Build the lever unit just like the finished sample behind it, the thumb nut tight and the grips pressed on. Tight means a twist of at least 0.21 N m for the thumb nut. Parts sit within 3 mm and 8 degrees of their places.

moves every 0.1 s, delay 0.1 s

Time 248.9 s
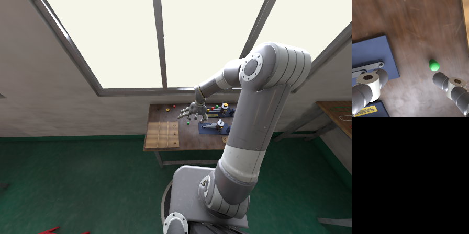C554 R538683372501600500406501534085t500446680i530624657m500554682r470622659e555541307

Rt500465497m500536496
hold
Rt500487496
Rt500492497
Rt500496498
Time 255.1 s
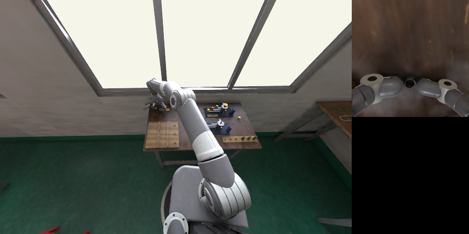C554 R461709419501600500403501523019t500477658i530622659m500520660r470624657e509601342

Rt500503500
Rt500505500r500503497
Rt500505500
Rt500501499i500502498m500497499r500504496
Rt500501498i500498502m500495497r500500499
R500501500i500494505r500497503
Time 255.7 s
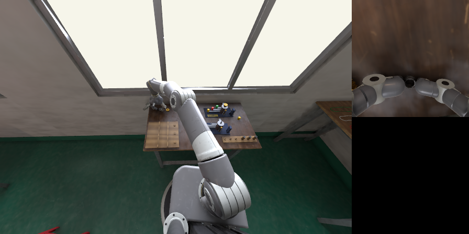C554 R461709419501600500403501523012t500480658i530622660m500516661r470619662e509601342

Rt500503498i500493506m500494497r500496503
Rt500503499i500494505m500496499r500497502
Ri500496503r500497502
Ri500497502r500494504
Ri500498501r500494504
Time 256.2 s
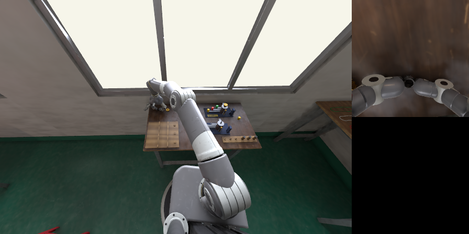C554 R461709419501600500403501523010t500480657i530612667m500514659r470613667e509601342

R500500500
R500499500r500496502
R501496500
R501494499m500495498r500497502
R500493500t500503499r500495502
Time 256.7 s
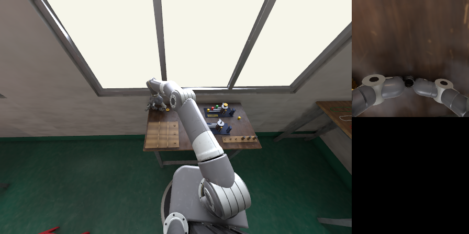C554 R461708419501600500403501523010t500481658i530606672m500514660r470606671e509600342

R500493500
R500494500
Rr500499501
R500499500
hold
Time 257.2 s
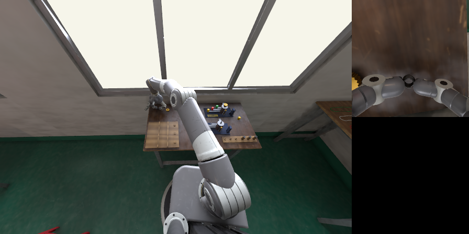C554 R461706419501600500403501523010t500480658i530606672m500514660r470601673e509599342

hold
R501498499
R501496499
R502493499
R503490498
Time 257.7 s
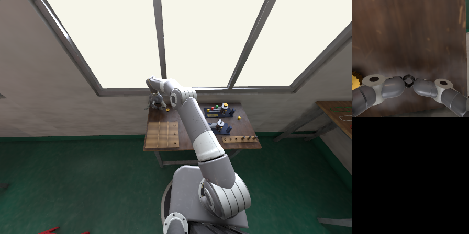C554 R461704419501600500403501523010t500480658i530606672m500514660r470600674e510597341

R504486498
R505482498
R507479497
R510477495
R515477492e517474496
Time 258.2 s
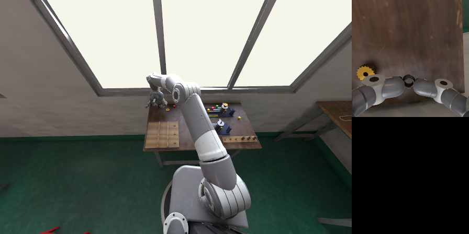C554 R465694417500600500403500523010t500480658i530606672m500514660r470600674e514587339

R522479490499499500500e522472495
R530483489499498500500e524471492
R535488486500497500500
R538492485500497500500
R540494484499497500500
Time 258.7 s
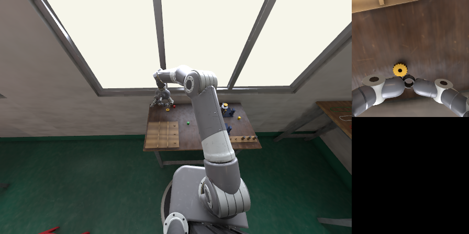C554 R481686410500600501402500519010t500480658i530606672m500514660r470600674e527571335

R540495484499497500500
R540496484499497500500
R540495484499497499500
R540495485499497499500
R540495485500497500500
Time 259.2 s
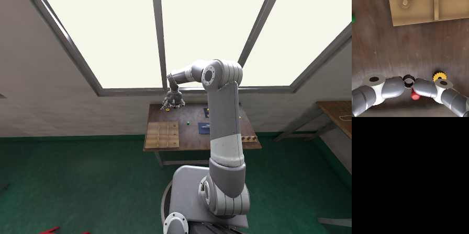C554 R503683401500600500401500513010t500480658i530606672m500514660r470600674e541559328

R540496484500497500500
R540496484499497500500
R540496484499497500500
R540495484499497499500
R540495484500496499500
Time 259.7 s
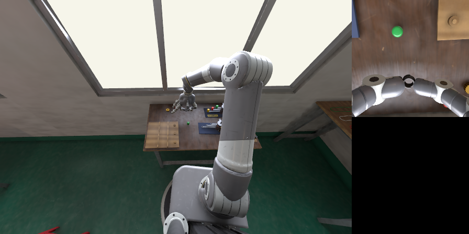C554 R526681392500600500400500507010t500480658i530606672m500514660r470600674e553550319

R540495484500496500500
R541495484499497500500
R541495484499497500500
R540496484499497500500
R540496484500497499500
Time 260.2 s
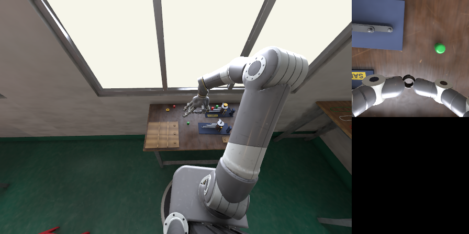C554 R548678383500600500400500500010t500480658i530606672m500514660r470600674e563545310

R539496485500497499500
R538496485499497500500
R537497485499498500500
R534500487500498500500
R529501490500498500500
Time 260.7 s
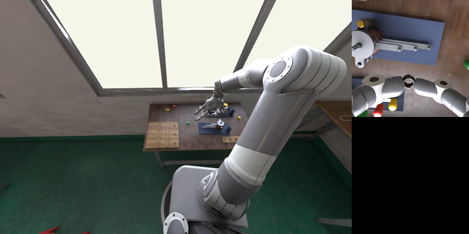C554 R569677375500600500400500495010t500480658i530606672m500514660r470600674e571541302

R526503492
R524504493500499499500
R521505494500498499500
R519505495
R517505496
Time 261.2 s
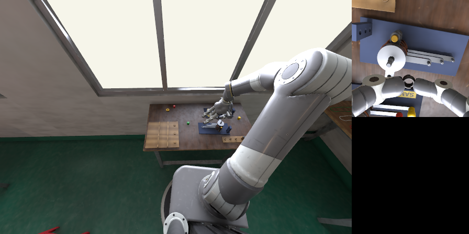C554 R581679371500600500400500492010t500480658i530606672m500514660r470600674e576542299

R514504496
R511503496500499500500
R509502497
R506502498
R503501499
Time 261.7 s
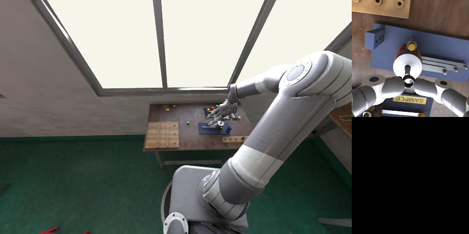C554 R587681369500600500400500491010t500480658i530606672m500514660r470600674e578543299

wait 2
R500500500
R500501500
R500503501
R499504501
R499504500
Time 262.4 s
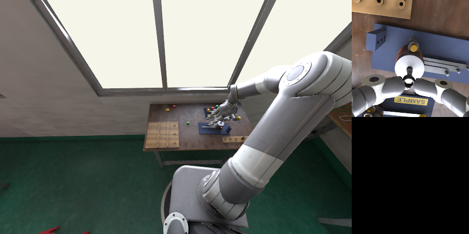C554 R587682369500600500400500491010t500480658i530606672m500514660r470600674e579544299

R500505500
R500505500
R500505500
R500505499
R500504500
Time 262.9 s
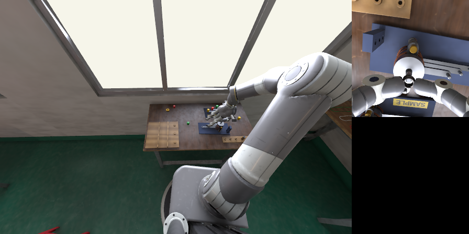C554 R587685369500600500400500491010t500480658i530606672m500514660r470600674e580545301

R501503500
hold
hold
R500500500
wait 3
R500501500
hold
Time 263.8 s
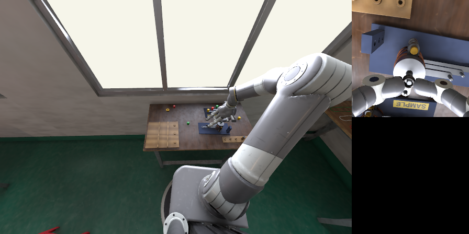C554 R587686369500600500400500491010t500480658i530606672m500514660r470600674e580545302

R499502500
R499503500
R500504500
R501504500
R500504500
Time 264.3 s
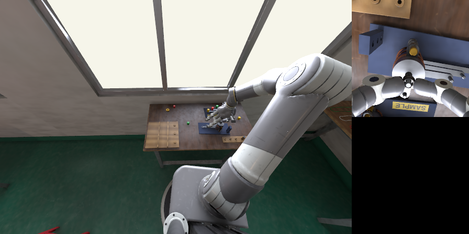C554 R587687369500600500400500491010t500480658i530606672m500514660r470600674e580546302

R500504500
R500504500
hold
R499501500
R499501501
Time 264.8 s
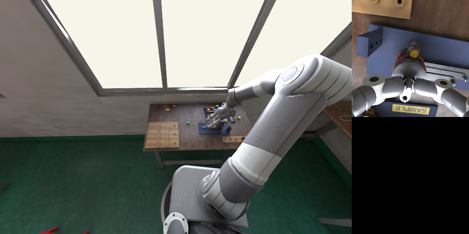C554 R587689369500600500400500491010t500480658i530606672m500514660r470600674e581547303

hold
hold
R500500500i500504497m500496499
Rt500501500i500502499m500499500
Rt500499500i500501500m500501500
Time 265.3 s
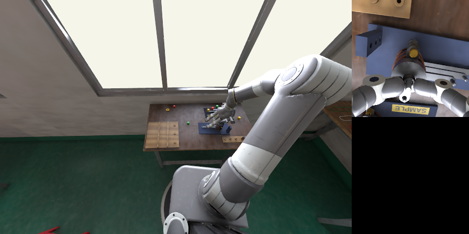C554 R587689369500600500400500491010t500481658i530605672m500514660r470600674e581547303

Rt500497500m500503500
Rt500496500m500504500
Rt500493500i500506496m500509500r500507496
Rt500496500i500512492r500515490
Ri500512491r500516489
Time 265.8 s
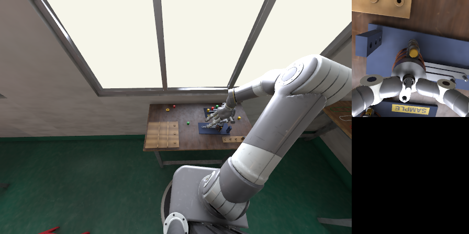C554 R587689369500600500400500491021t500476658i530609670m500520660r470604672e581547303

Ri500511491r500515489
Ri500509492r500510493
Ri500509492r500507495
Ri500508493r500504497
Ri500505496
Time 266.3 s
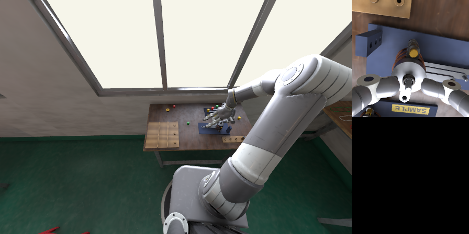C554 R587689369500600500400500491026t500474658i530619662m500524660r470623658e581547303

Ri500505496
hold
hold
R500498500
R500495500
R500490500
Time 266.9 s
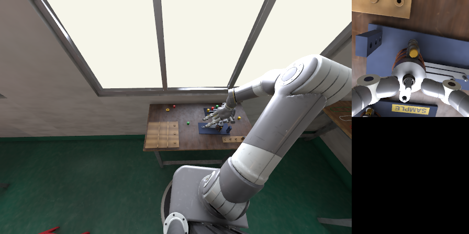C554 R587689369500600500400500491026t500474658i530623658m500524660r470624658e580546303

R500486500
R498481501
R494477501
R482479505
R470483509
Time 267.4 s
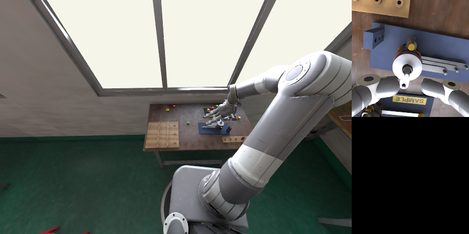C554 R585679370501600500400501491026t500474658i530623658m500524660r470624658e576542298

R469487510
R474490508
R482493505
R489496504
hold
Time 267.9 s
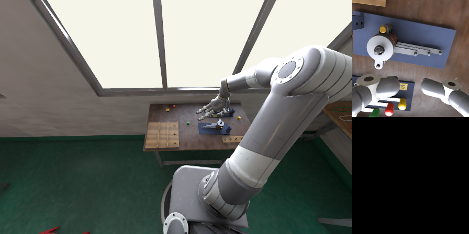C554 R572673374501600500400501491026t500474658i530623658m500524660r470624658e571540299

R499500500
hold
hold
hold
Rt500492508m500508507
Rt500475518m500528518
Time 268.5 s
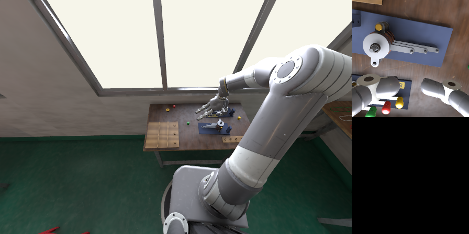C554 R571673374500600500400500491029t500473660i530623658m500525662r470624658e571540299

Rt500451520m500551519
Rt500446511m500556509
Rt500460502
Rt500478497m500518497
Rt500488497
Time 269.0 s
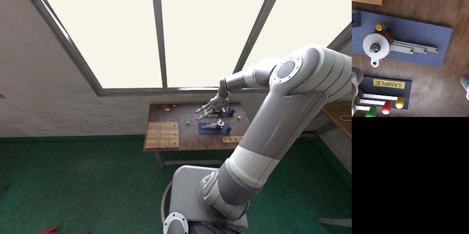C554 R571673374500600500400500491151t500414678i530623658m500588679r470624658e571540299

hold
Rt500497499m500499500
R496500502t500503501i500500499m500493502r500499500
R490501505t500503500i500502498m500497500r500501499
R481503509t500504499m500497499r500501499
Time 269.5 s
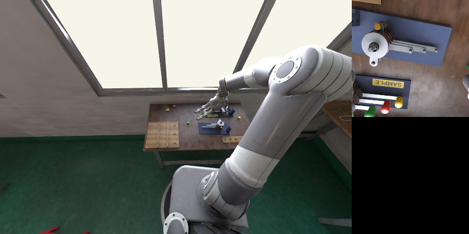C554 R569673376500600500400500491151t500410677i530621660m500585679r470622660e570540300

R472504513t500506499m500494499
R464505517t500510499m500492499
R459507519t500502501i500502498m500496502r500502498
R457507520t500500499i500503498m500499500
R457506519t500507499m500491499
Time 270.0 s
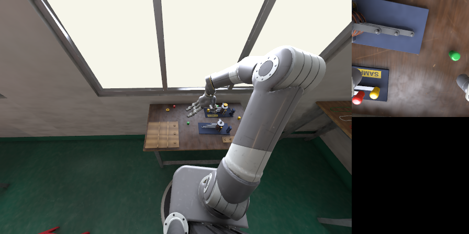C554 R549676385501600500400501491139t500416677i530622659m500579679r470622660e564545310

R457505519t500510499m500491499
R457505519t500511499m500490499r500503497
R457507520t500508500m500489500
R458508521t500506500m500488500
R458507521t500506500m500488500
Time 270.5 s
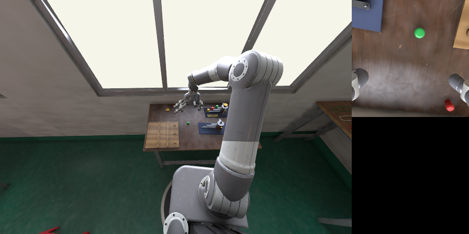C554 R525680396501600500400501491109t500429676i530625657m500562678r470621660e553553322

R458506520t500508500m500488500
R457505520t500509500m500488500
R458506520t500509500m500488500
R461508518t500509500m500488500
R465510516t500509500m500488500
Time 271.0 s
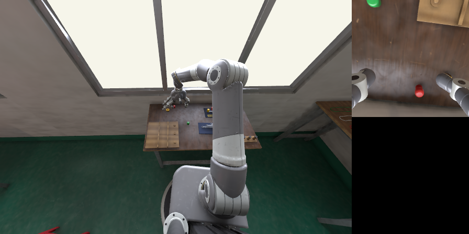C554 R502684407501600499400501491080t500440676i530625657m500544678r470621660e541564332

R471512514501499500500t500510500m500490500
R477514511t500509500m500495500
R481514509t500511500m500496500
R484514508501499501500t500512500
R486514507t500512500
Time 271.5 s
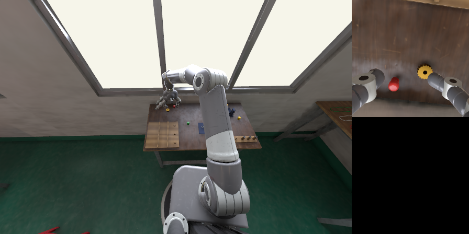C554 R490691413501600500401501490056t500454676i530625657m500534678r470621660e532575338

R487514506t500503500m500498500
R488513506t500504499i500497502m500491498r500502498
R490511505500499500500t500504500i500501500m500499500r500504496
R493507503t500505499i500500501m500496499r500504497
R497504502t500510498i500496503m500490497r500501499
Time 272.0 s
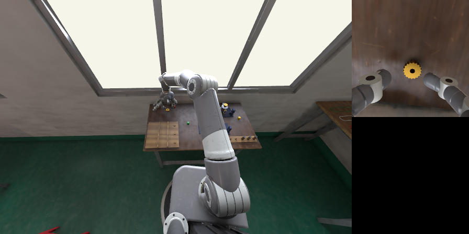C554 R484698416501600499401501489044t500462676i530625657m500529677r470621660e527582341

R499501501t500501500i500499500m500501500r500504496
Rt500501501i500502498m500506502
R500500500i500505496m500509502
Ri500505496
Ri500504496
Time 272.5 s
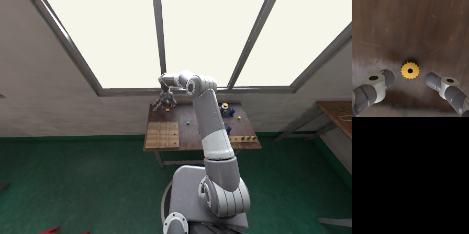C554 R483698417500600500401500489043t500465676i530623659m500532678r470625657e527583341

R500501500i500502498
R500502500i500503498
R500505500i500504496
R500507500i500502498
R500509500
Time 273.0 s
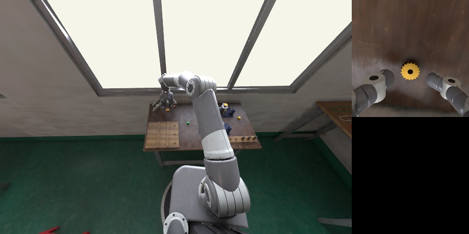C554 R483700417500600500401500489044t500465676i530625657m500533678r470625657e527584342

R500510500
R500510500e503507503
R500508500
R500505500
R499503500
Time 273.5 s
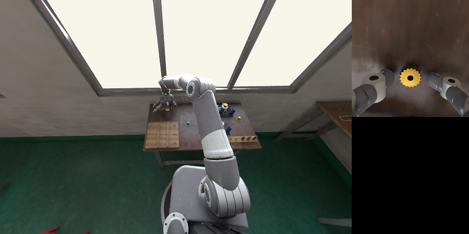C554 R483705417501600500401500489044t500465676i530625657m500533678r470625657e527587343

hold
hold
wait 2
R501500500t500505500m500496500
Rt500511500m500489500
Rt500504499i500499501m500494499r500499501
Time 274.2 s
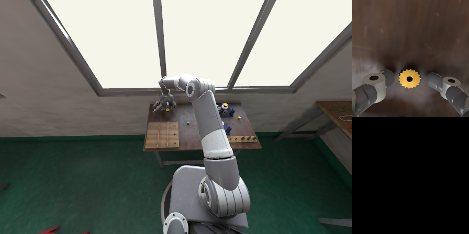C554 R483705417500600500401500489040t500468676i530625657m500531678r470625657e527587343

Rt500503500i500500499m500498500r500500501
Rt500502500i500500499m500499500
Rt500507498i500497502m500490497r500496503
Rt500512496i500496504m500482494r500494506
Rt500515495i500494505m500479492r500492507
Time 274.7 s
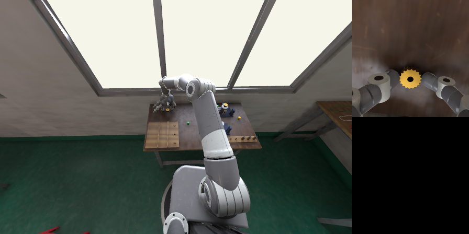C554 R483705417500600500401500489027t500473676i530623658m500524677r470621660e527587343

Ri500492506m500480493r500493506
Ri500492506r500492506
Ri500492505r500493505
Ri500492505
Ri500492505r500499500
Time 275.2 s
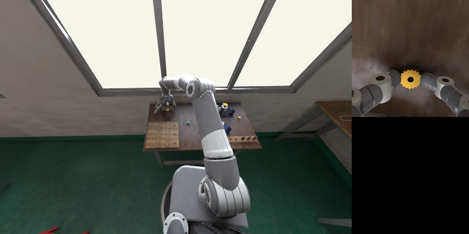C554 R483705417500600500401500489026t500475675i530611666m500524677r470608670e527587343

Ri500493504r500501499
R500499500i500494504
R500497500i500494504
R500495500i500494503
R500493499i500493504
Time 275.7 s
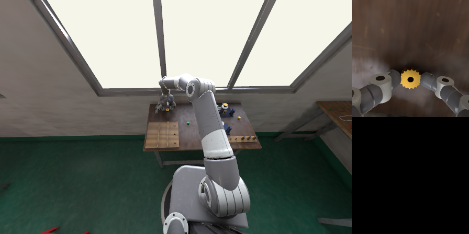C554 R483704417500600500401500489026t500475675i530602673m500524677r470603673e527587343

R500493499
R500493500
R500495500
R500497500
R501498500
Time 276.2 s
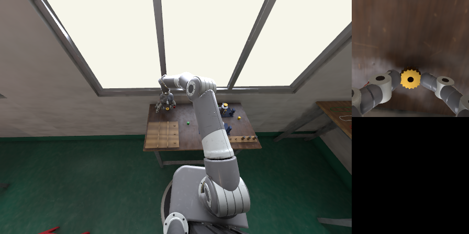C554 R483701417500600500401500489026t500475675i530596676m500524677r470603673e528585342

hold
hold
hold
R501497499
R502494499
R503488498500499500500
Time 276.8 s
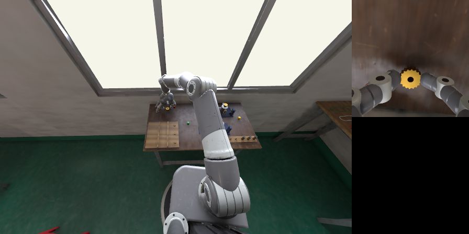C554 R484700416500600500401500489026t500475675i530596676m500524677r470603673e528584342

R505484497500497500500
R509478495500496500500
R513474494500496500500
R520474490500495500500
R527478486499492500500
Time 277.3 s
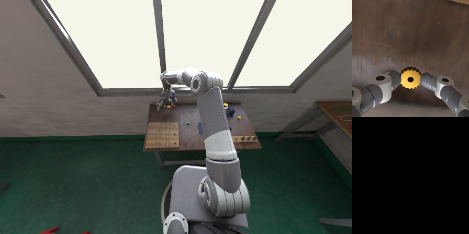C554 R488689414500600501402500482026t500475675i530596676m500524677r470603673e534573337

R535484483499490500500
R541489481499490500500
R543492480499490500500
R543493479500489500500
R543493479500489500500
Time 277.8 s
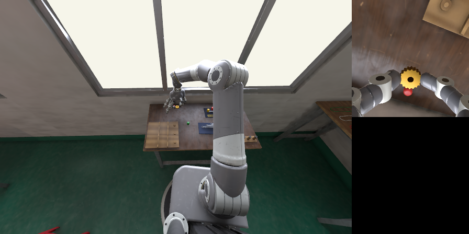C554 R509682404500600500407500464026t500475675i530596676m500524677r470603673e549559328

R543492479499489500500
R544492479499489500500
R544493479499489500500
R544493479499489500500
R544494480499489500500
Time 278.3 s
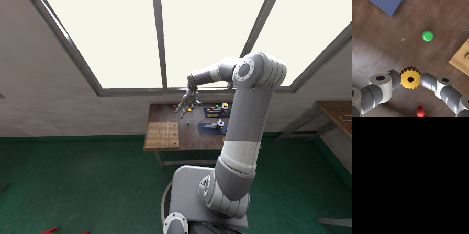C554 R533678392500600500417500444026t500475675i530596676m500524677r470603673e563550316

R544494480499489500500
R544493479499490500500
R543492479499490500500
R543493479500489499500
R541495481500490499500
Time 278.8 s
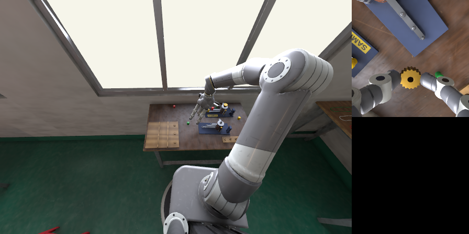C554 R558674380500600500430500428026t500475675i530596676m500524677r470603673e574544303

R536497484499492500500
R532500488499494500500
R529502490499495500500
R525504491500497500500
R522505493500498500500
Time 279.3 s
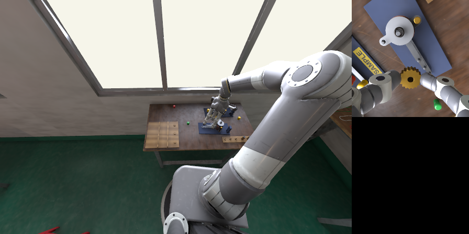C554 R576674373500600500441499419026t500475675i530596676m500524677r470603673e581542296

R520505494499498499500
R519505495500498499500
R516504496500498500500
R512503496
R508502498
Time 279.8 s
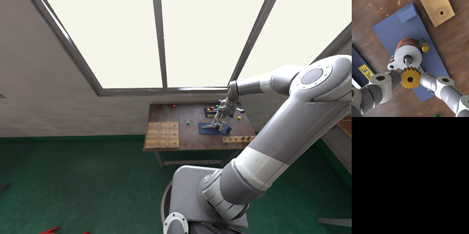C554 R586677370500600499444499417025t500475675i530596676m500524677r470603673e585544295

R504501499
R502500500
hold
R500500500500499500500
hold
